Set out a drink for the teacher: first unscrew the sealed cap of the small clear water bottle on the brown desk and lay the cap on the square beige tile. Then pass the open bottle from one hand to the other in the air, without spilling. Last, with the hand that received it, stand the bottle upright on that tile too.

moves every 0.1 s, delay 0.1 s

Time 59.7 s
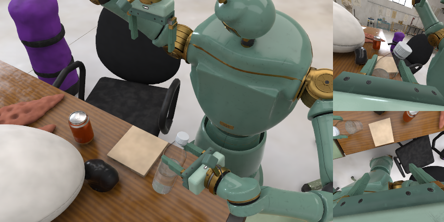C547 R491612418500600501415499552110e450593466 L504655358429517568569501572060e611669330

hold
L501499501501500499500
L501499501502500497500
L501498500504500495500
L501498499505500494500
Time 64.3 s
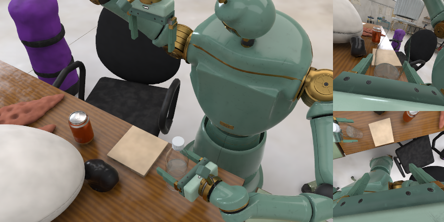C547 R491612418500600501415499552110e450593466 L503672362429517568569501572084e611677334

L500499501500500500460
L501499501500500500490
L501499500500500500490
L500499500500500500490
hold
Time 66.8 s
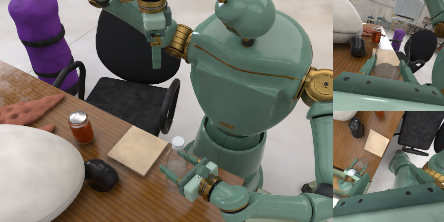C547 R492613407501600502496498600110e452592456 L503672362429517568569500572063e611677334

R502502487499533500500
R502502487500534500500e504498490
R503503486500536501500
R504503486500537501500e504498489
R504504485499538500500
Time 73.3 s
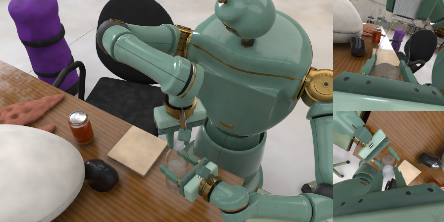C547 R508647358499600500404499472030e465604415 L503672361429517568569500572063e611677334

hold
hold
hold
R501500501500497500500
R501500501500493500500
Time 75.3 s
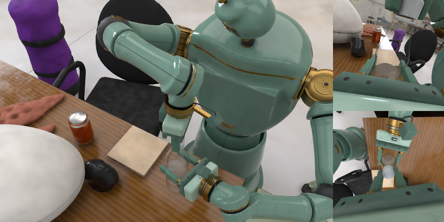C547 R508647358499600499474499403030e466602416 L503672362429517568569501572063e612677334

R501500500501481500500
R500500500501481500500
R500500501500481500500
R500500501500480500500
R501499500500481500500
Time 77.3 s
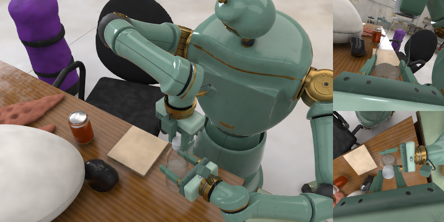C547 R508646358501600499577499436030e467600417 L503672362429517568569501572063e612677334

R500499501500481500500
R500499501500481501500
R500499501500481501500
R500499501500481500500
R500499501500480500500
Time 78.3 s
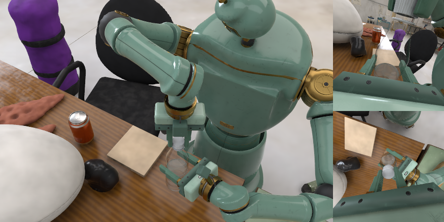C547 R507646358501600499600499501030e468599417 L503672362429517568569500572063e611677334

R500500500499481500500
R500500500500481500500
R500500500500480500500
R500500500499480500500
R500499501499481500500
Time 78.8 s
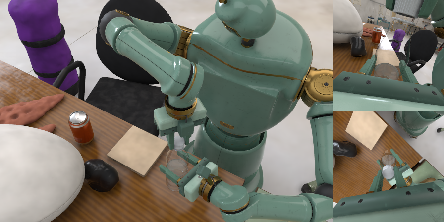C547 R507646358502600500592499538030e468599417 L503672362429517568569500572063e611677334

R500500500499481500500
R500500500499481500500
R500500500499481500500
R500500500499481500500
R500500500499481500500
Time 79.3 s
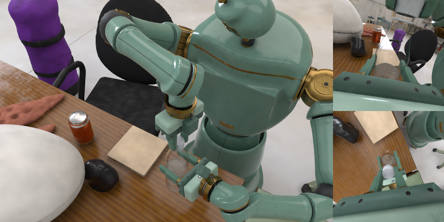C547 R507646358502600500570499571030e468598418 L503672362429517568569501572063e611677334

R500500500499481500500
R500499500499481500500
R500499500499481500500
R500499500499481500500
R500499500499481500500
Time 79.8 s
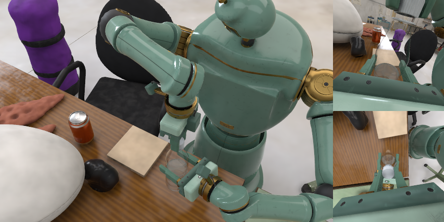C547 R507646357501600501543499590030e468598418 L503672362429517568569500572063e611677334

R500500500499480500500
R500500500499480500500
R500500500499481500500
R500500500499481500500
R500500500499481500500
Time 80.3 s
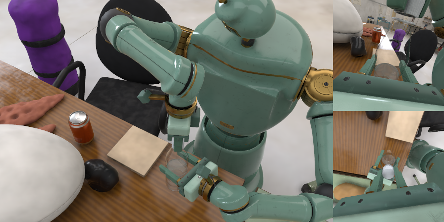C547 R507646357501600501503499600030e468598418 L503672362429517568569500572063e611677334

R500500500500481500500
R500500500500481500500
R500500501499481500500
R500500501499481500500
R500500500500481500500
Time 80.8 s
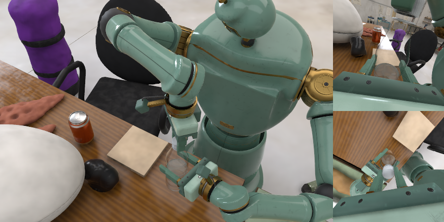C547 R508646357501600501470499596030e468597418 L503672362429517568569501572063e611677334

R500499500500481500500
R500499500500481500500
R500499501500481500500
R499499500500481500500
R500499500500481500500
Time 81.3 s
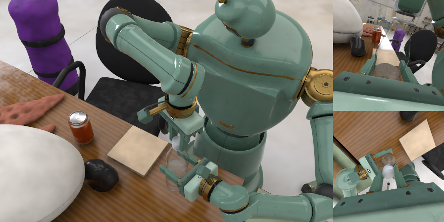C547 R508646357500600501438499578030e469597418 L503672362429517568569500572063e611677334

R500499500500481500500
R500499501499481500500
R500499501499481500500
R500500501500481500500
R501500500500481500500
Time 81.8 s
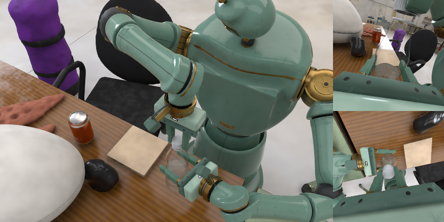C547 R508646357500600501414500551030e468597419 L503672362429517568569500572063e611677334

R501499500500485500500
R500499501500490500500
R500499501500495500500
hold
hold
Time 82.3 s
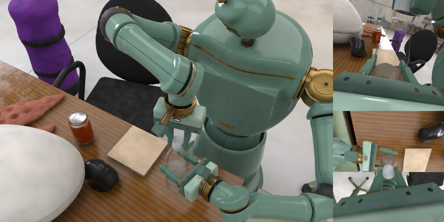C547 R508646357500600501405500532030e468597419 L503672362429517568569501572063e611677334

hold
R500498500
R500496500
R501496501
R501497501
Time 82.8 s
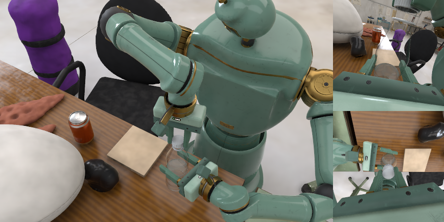C547 R508645357500600501405500532030e469596419 L503672362429517568569501572063e611677334

hold
hold
hold
R500494501
R500489501
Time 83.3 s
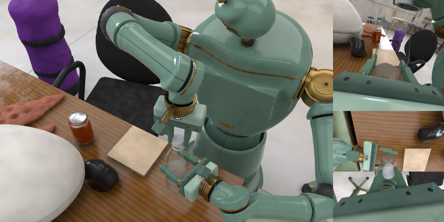C547 R508643357500600501405500532030e469596419 L503672362429517568569501572063e611677334

R500488501
R498491502500501501500
R494492504500506500500
R490492507500512500500
R485494509500515500500
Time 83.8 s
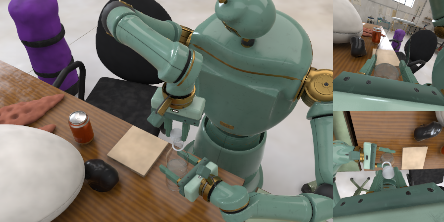C547 R506638359500600501409500541030e469593421 L503672362429517568569501572063e611677334

R481497511500517500500
R478501514500517500500
R475503517501517501500
R474507516501517501500
R474510514500517500500
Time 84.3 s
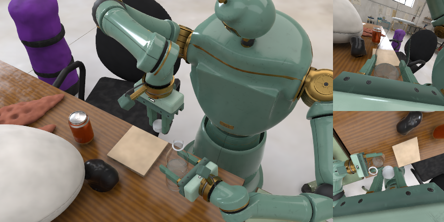C547 R493640366500600501426499568030e460595431 L503672362429517568569501572063e612677334

R473514515500517500500
R473517516500517500500
R475519515500517500500
R477520514500517500500
R478522514501517501500
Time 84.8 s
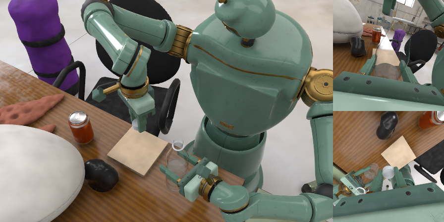C547 R480648374501600501449500586030e451600439 L503672362429517568569501572063e612677334

R478524514501517501500
R480527513500517500500
R483529511500517500500
R486530509500517500500
R489530508500517500500
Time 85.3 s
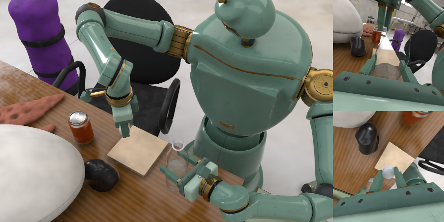C547 R468665381501600501483499599030e442611449 L503672362429517568569500572063e612677334

R490530508500516501500
R492529507500516501500
R494529505499517500500
R496529503499517500500e495513503
R498528502500516500500
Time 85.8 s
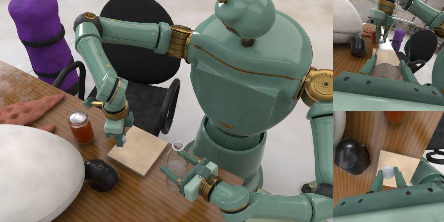C547 R464682384500600501516499599030e439620452 L503672362429517568569501572063e611677333

R499525500500514500500
R500520500500508500500
R500514501
R500509501
R500506501
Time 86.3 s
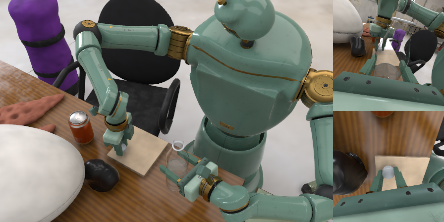C547 R464692384501600501528499596030e437625451 L503672362429517568569501572063e611678333

R500504500
R500503500
hold
hold
hold
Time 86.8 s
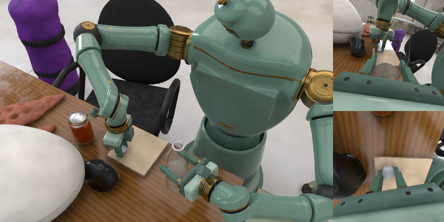C547 R463693384501600501528499596030e437626450 L503672362429517568569501572063e611678333

R501500501
R501500501499500500524
hold
hold
R500500500
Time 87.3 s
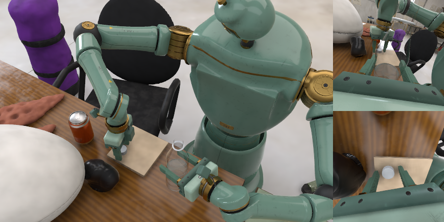C547 R464694384501600500528500596054e437626451 L503672362429517568569501572063e611678333

hold
R500496500 L500498501
R500491500 L500497501
R500485500500500500505 L500495500
R500481501500500500509 L500493500
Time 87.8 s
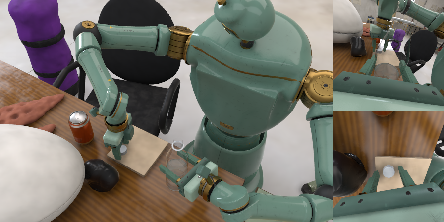C547 R463690384501600500528500596059e437624451 L503671361429517568569500572063e611677333

R500479501 L501493500
R500477500500500500508 L501494501
R501479500 L501494500
R502482500 L501494500
R501489500
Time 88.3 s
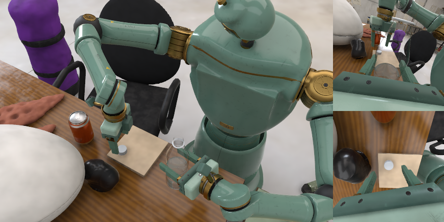C547 R464679384501600500528500596071e439619452 L503668361429517568569500572063e611676332

R501496501
L500499501
hold
hold
hold
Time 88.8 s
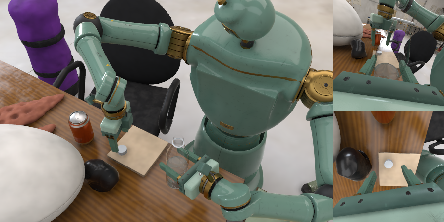C547 R464678384501600500528499596071e439619452 L503668361429517568569500572063e611676332

R502498501498502498500 L500498500
R504496501496503495500 L500497500
R507493501494504491500 L500495501
R509491501492505489500 L500494501
R510490500491506488500 L500494501
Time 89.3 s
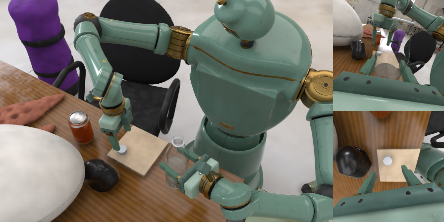C547 R466676384510599493533503594071e438621456 L503667361429517568569500572063e611676332

R510490499491506488500 L501493501
R511491498491506488500 L501492500
R512492497491506488504 L500491499
R512493497491506488500 L500491498
R513493498491506488504 L500491497
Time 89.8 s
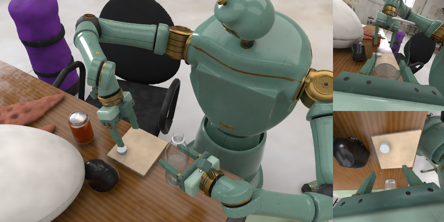C547 R472672383529592474545511588075e435627466 L503663361429517568569500572063e610674331

R513494497490506488500 L500491497
R513494496490506488503e500508517 L500492497
R513494496491506488500 L499492496
R514495496491506488503 L499492496
R513497495491506487500 L499494495
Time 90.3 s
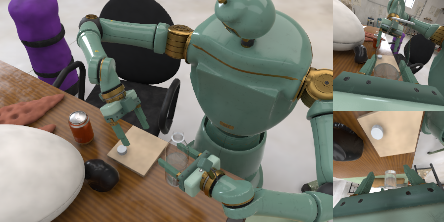C547 R480669380545576452559514579085e435634476 L502659359429517568569500572063e609671331

R513497494491506487504 L499494494
R514497494491506488500 L499494496
R514497495490506488503 L499496497
R513496494490506488500 L499497497
R512497493491505488504
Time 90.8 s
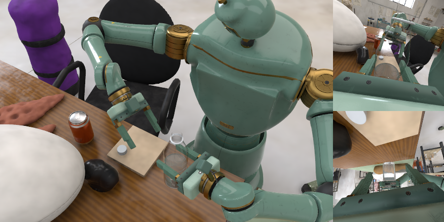C547 R487667376554554435571512569092e436639481 L501657356429517568569500572063e608669330

R512498492491505488500
R512498491490506488503 L501499500
R511497492491506489500
R511498492491506489500
R510498491490506488500
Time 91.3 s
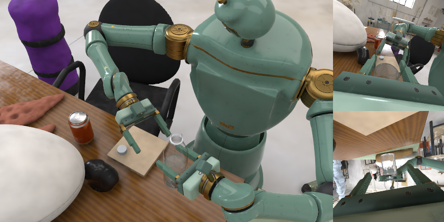C547 R492666372555532423579508560099e436643482 L501657356429517568569500572063e608669330

R510498491490506488500e498498490
R510498491491505489500e497489484
R508498490493505491500
R505501491496504495500
R504502494
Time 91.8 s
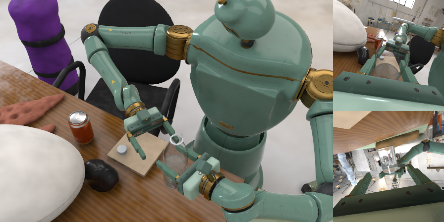C547 R497666365551509414586500551099e435641474 L501657356429517568569500572063e608669330

R502502497
hold
hold
hold
R502499498
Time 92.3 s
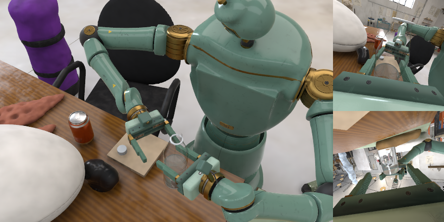C547 R497667365551508414586500551099e434641472 L501657356429517568569500572063e608669330

R504499494500500500503
R507499491
R510499488500499499492
R513499483
R515499479500500500497
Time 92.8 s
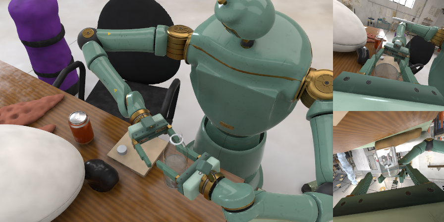C547 R502667358552508415586499552094e434639462 L501657356429517568569500572063e608669330

R515498478
R514498480500500500500
R512499483
R510499485500500500495
R508499489
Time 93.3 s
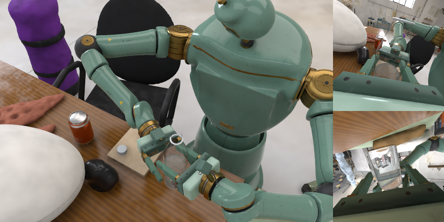C547 R508666347552508415585499552086e437636447 L501657356429517568569500572063e608669330

R506499493499500500500
hold
R501499500
hold
R501499501500500500460
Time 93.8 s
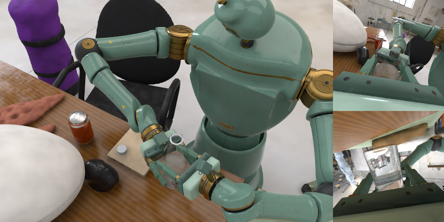C547 R510666345552507415585500552086e438636444 L501657356429517568569500572063e608669330

R501499501500500500460
R501500501500500500460
R501500501500500500490
R501499501500500500490
R501499501500500500490
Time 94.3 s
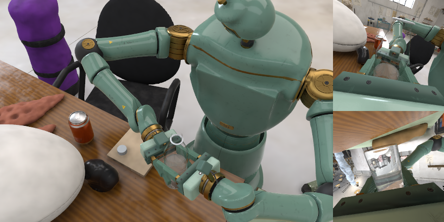C547 R510666345552507415586499552062e438636444 L501657356429517568569500572063e608669330

hold
hold
hold
hold
hold
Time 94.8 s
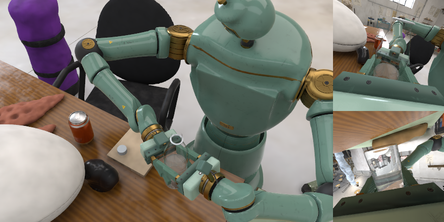C547 R510666345552507415586499552062e438636444 L501657356429517568569500572063e608669330

L500499500500500500528
hold
hold
hold
hold
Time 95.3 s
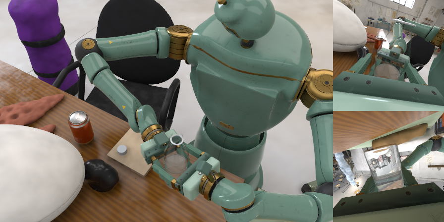C547 R510667345552507415586499552062e438636444 L501657355429517568569500572091e608669330

hold
hold
hold
L500500502
hold
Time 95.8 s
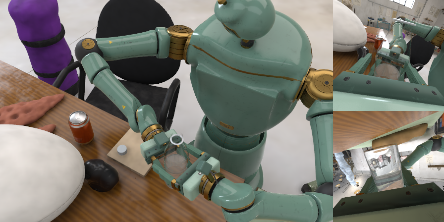C547 R510667345552507415586499552062e438636444 L501657356429517568569500572091e608669330

hold
hold
L504498498500500501504
L507498495500500501506
L510497491
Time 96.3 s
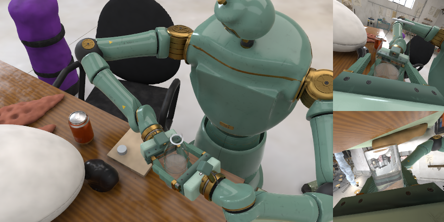C547 R510667345552507415586499552062e438636444 L502657355429516568569501572097e609669330

L513496489
L516495487
R500499501 L518493486500500500504
R499499503 L518492486
R497499507 L518491487
